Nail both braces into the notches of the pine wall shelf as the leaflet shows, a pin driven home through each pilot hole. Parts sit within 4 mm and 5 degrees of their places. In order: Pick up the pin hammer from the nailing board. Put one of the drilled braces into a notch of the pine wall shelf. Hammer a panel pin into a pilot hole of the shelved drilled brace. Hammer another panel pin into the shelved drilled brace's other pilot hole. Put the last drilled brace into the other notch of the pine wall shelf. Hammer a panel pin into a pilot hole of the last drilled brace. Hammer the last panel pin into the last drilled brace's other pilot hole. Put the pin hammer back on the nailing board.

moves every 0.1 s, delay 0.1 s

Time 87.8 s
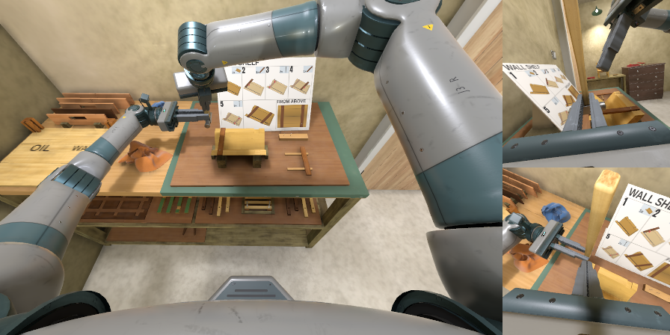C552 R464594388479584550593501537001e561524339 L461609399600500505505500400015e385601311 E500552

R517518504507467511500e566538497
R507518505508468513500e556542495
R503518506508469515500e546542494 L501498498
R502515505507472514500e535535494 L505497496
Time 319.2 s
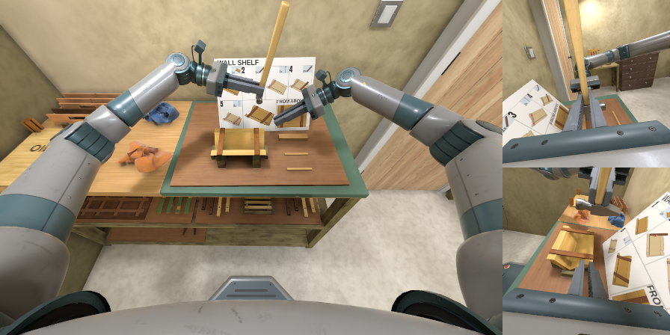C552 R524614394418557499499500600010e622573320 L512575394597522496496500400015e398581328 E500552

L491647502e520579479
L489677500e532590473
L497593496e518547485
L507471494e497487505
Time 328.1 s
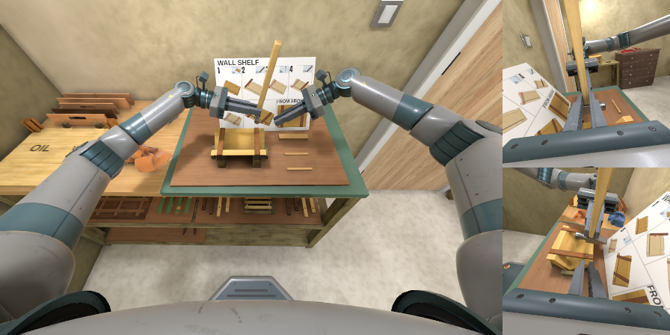C552 R524614394418558499499500600010e622573320 L511593395598522496496499400015e399587326 E500552

L495570498e509540489
L487647500e518579477
L483666501e530582475
L489590499
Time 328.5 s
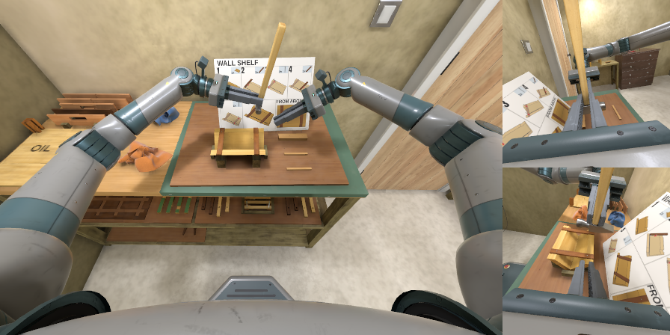C552 R524614394418557499499500600010e621573321 L510598395598522496496500400015e400590326 E500552

L500478497
L507402496
L512344499
L510364498
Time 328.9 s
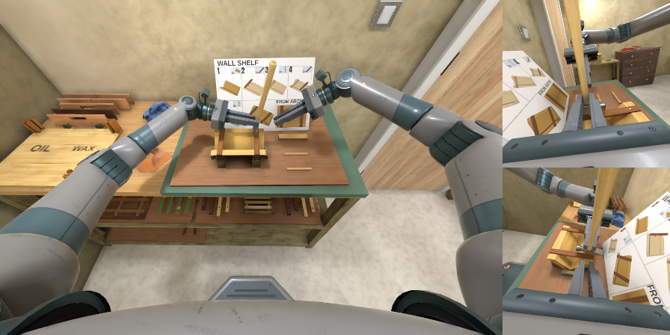C552 R524614394418558499499500600010e622573320 L509608396598521496496499400015e401595324 E500552

L499466496e499484506
L489577497e506542487
L482652499e517579475
L484657499e528577476
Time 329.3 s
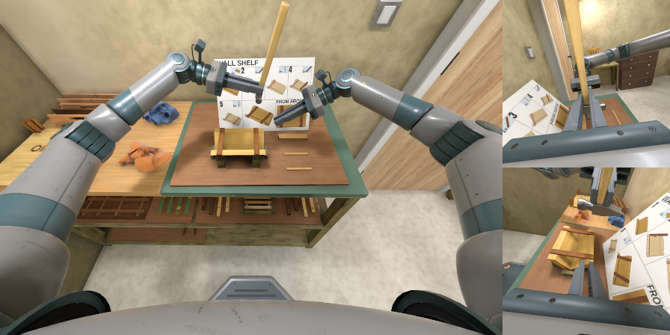C552 R524613394418557500499500600010e621573321 L510586396597523496496500400015e397583328 E500552

L495562497e513530491
L506448497e493476509
L507439496e486466512
L504474499e498486507
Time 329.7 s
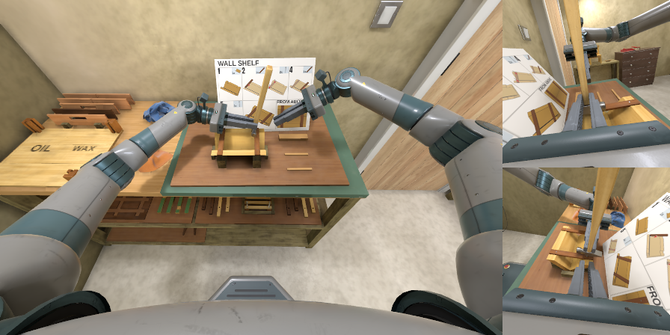C552 R524614394418558499499500600010e622573321 L508616395598520496496499400015e402599322 E500552

L499531495
L497544497
L498529497
L499516498
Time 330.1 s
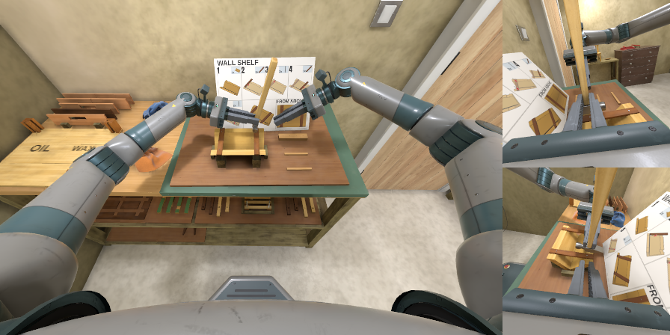C552 R524614394418558499499500600010e622573320 L508614395598521496496499400015e401597322 E500552

hold
L500503498
hold
hold
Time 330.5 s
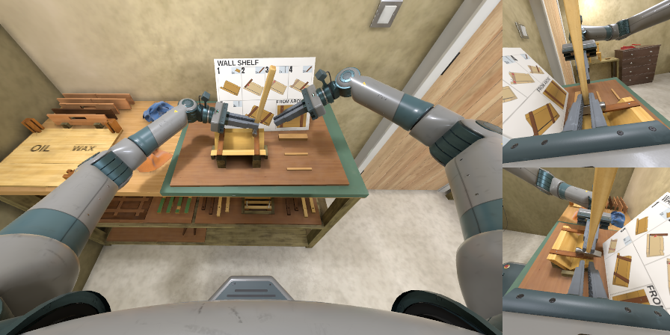C552 R524614394418558499499500600010e622573320 L508617395598521496496500400015e402600322 E500552

hold
L500493498
L498482498
L491466496
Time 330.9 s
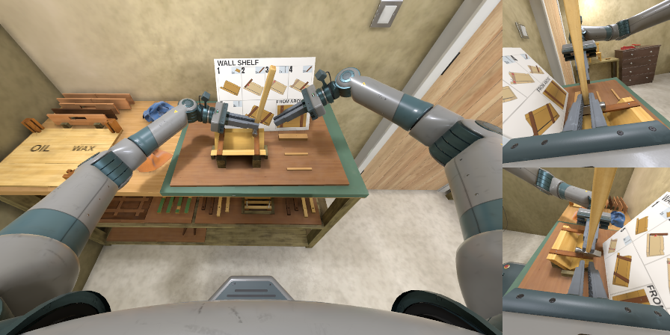C552 R524614394418558499499500600010e622573320 L508617394598521496496500400015e402600322 E500552

L479456494501499500500
L461459489501498501500
L444469485500498501500
L435476483500498501500
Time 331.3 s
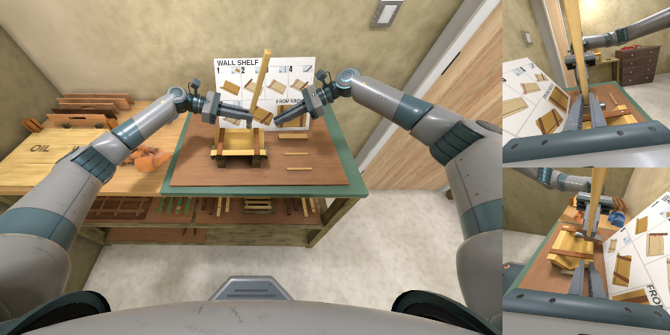C552 R524614394418557499499500600010e622573320 L500604392597523498498500400015e394594321 E500552

L433479482500498501500e453486474
L435479481500498501500e454484472
L435479481500497501500
L435479481500497501500
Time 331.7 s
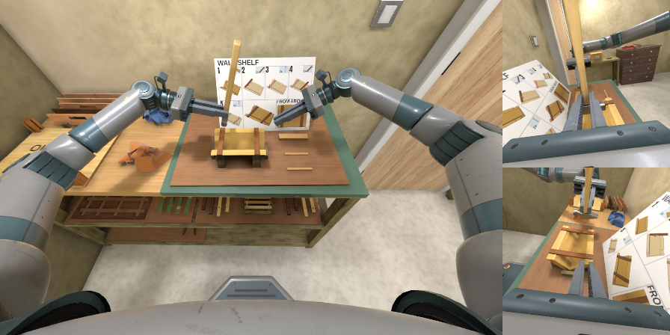C552 R524614394418558499499500600010e622573320 L478597387597525501501500400015e377589311 E500552

L436481483500498501500
L447484486500498501500
L460488489
L478492493
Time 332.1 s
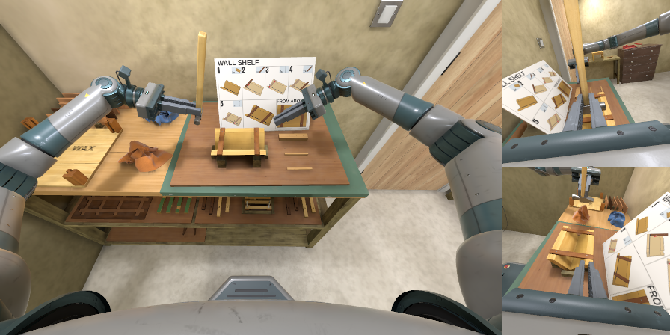C552 R524613394418558499499500600010e622573320 L457592382596526504504500400015e363584300 E500552

hold
hold
hold
hold
hold
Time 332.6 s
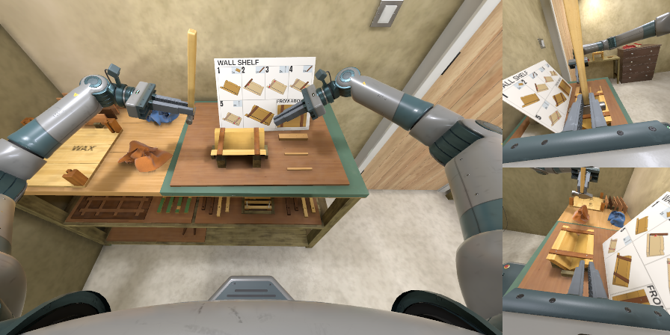C552 R524614394418558499499500600010e622573320 L453590381596526504504500400015e360582298 E500552

L501498499
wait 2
R506493494499504497505 L498501502497497502500
R512485488498509494518 L493503505494493505500
R523473479497517489500 L486507510490487510500
R531464470495523486513e543447472 L480510512487482513500
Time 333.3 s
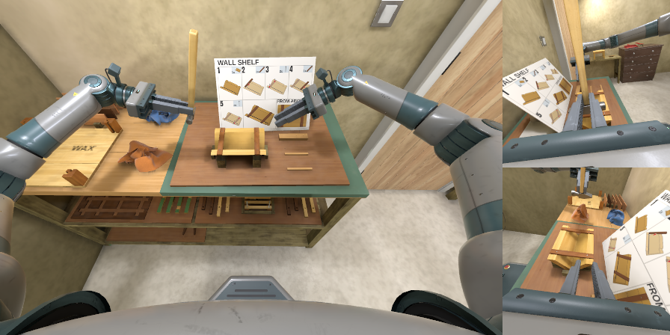C552 R525612393420560502503501600028e625570319 L453591382596528506507497400015e360581297 E500552

R538458464494528483500e544438467 L475513514484479516500e491484495
R541457461494530482513e537437466 L473515514483477516500e488469495
R542457462494530482500 L473516516483477517500
R542460464494529483506 L473517516483477517500
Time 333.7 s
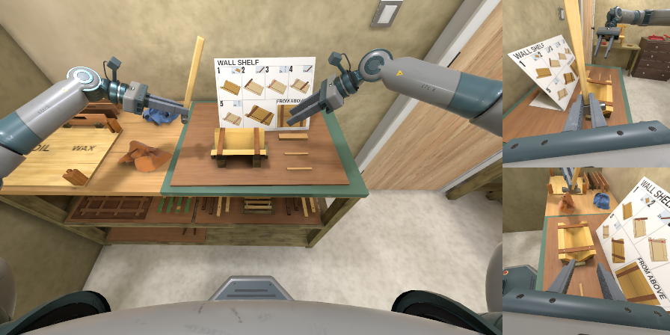C552 R537600383436574520533503594054e640551308 L445596387586547520531483406015e355574295 E500552

R536466470494524485500 L473516515482477517500
R527475477495518488500 L473515515482477517500
R516485486496510493500 L477515515482477517500
R507493493498505496500 L482516515482477517500
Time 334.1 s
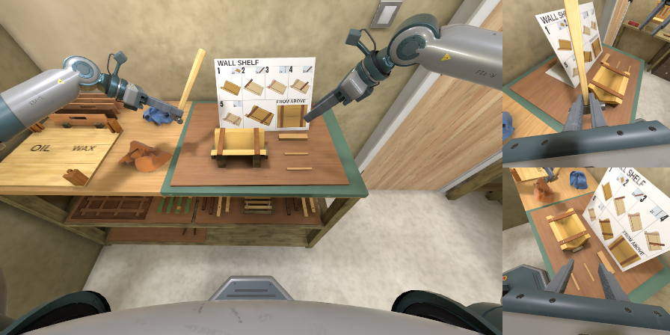C552 R549588372458585532560500580060e646537300 L436602392568567529559474423015e354563296 E500552

L490516516482477517500
R501499499 L496515516482477517500
L500514516483478518500
L501514516483478518500
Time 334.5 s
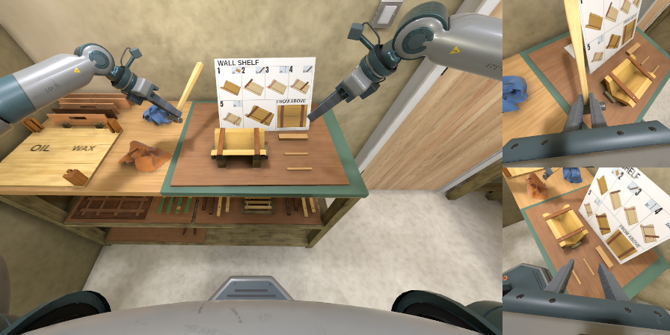C552 R551586370462587532563499577060e646535299 L431608398545585527581473448015e360556305 E500552

L501514515483477518500
L501514513482477517500
L502515513482477517500
L505518513483478517500
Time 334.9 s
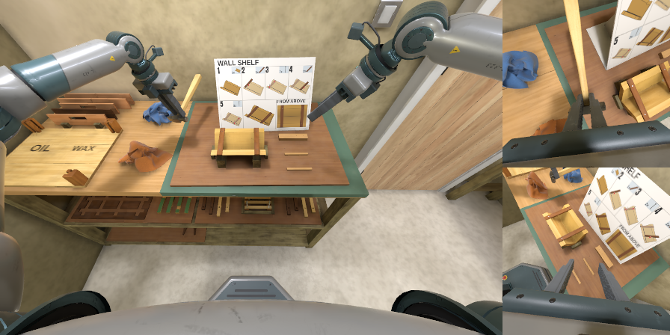C552 R551586370462587532563499577060e645535299 L431614403520597516596484477015e374551319 E500552

L512532514487483514500
L519547514491489510500
L522558513
L520558509
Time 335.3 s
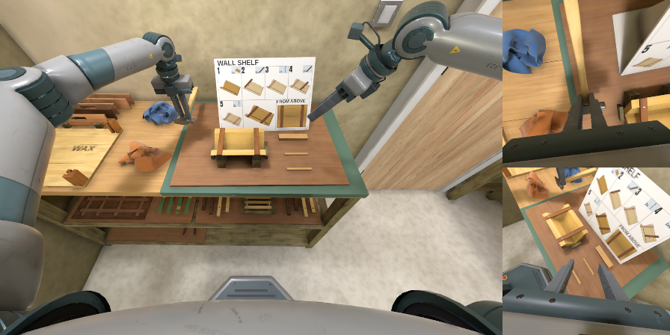C552 R551586370462587532563499577060e645535299 L434624409501600501600499501015e394551331 E500552

L514548504
L507534499
L503519497
hold
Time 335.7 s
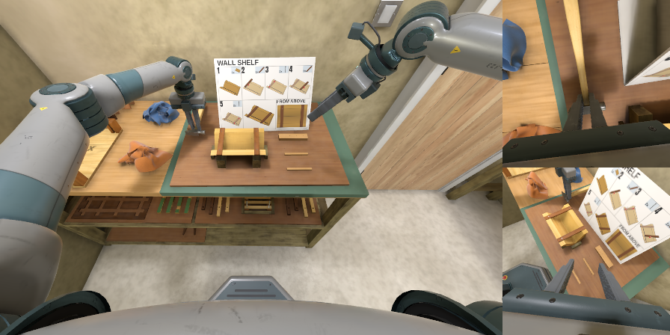C552 R551586370462587532563499577060e645535299 L439641411499600500600501502015e403561335 E500552

L500501498
L500499499500499500500
hold
hold
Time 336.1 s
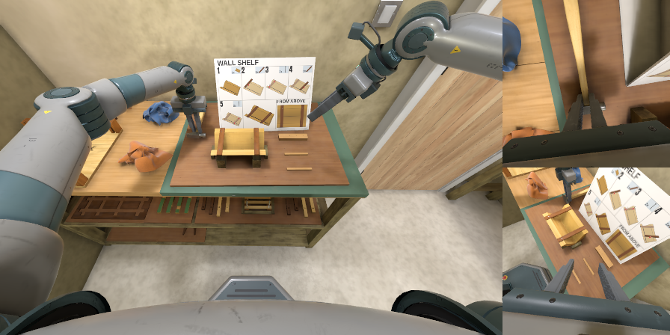C552 R551586370462587532563499577060e645535299 L439644411500600500600500502015e403562335 E500552

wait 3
L499498498
L498498498
hold
hold
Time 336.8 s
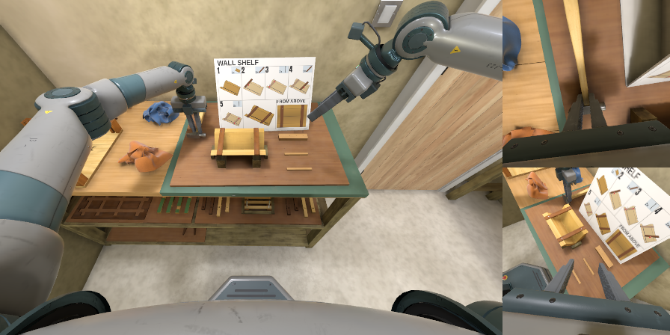C552 R551586370462587532563499577060e645535299 L439644411499600500600501503015e403562335 E500552

hold
L500500498
L500502498
L500505498
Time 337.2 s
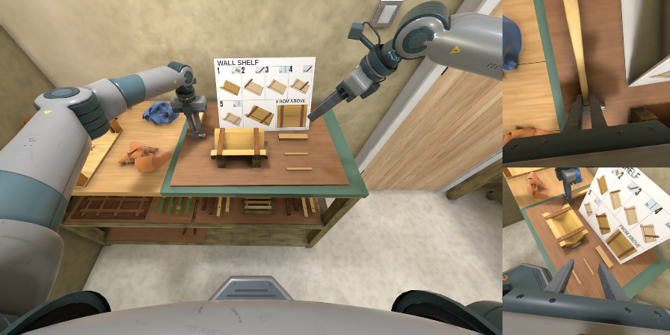C552 R551586370462587532563499577060e645535299 L439644411499600500600501503015e403562334 E500552

L499505498
L499503498500501499500
hold
hold
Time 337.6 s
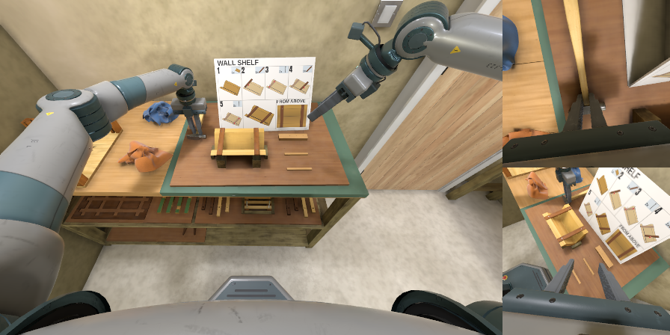C552 R551586370462587532563499577060e645535299 L439646411500600500600500502015e403563334 E500552

hold
L499500499500500500519
hold
hold
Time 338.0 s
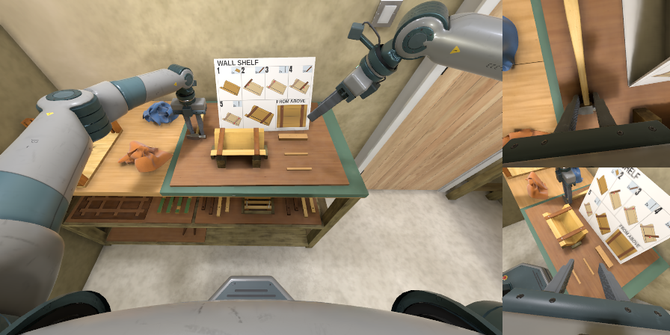C552 R551586370462587532563499577060e645535299 L439646411500600500600500502034e403563334 E500552

hold
L500499498
hold
L500498499
L499490499
L499481500501500500504
